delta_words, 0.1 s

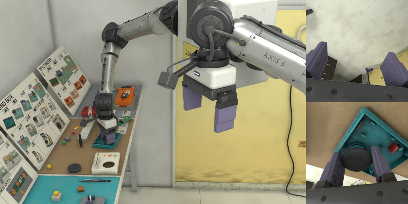R -218 810 1367, 0 100 -1, -54 1 84, 49. L 98 316 619, 0 100 0, -46 0 89, 94. Base. Camera 847, -1 42 91, 100 2 0

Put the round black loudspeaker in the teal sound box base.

R down 4 close 9 L right 0 B500500500
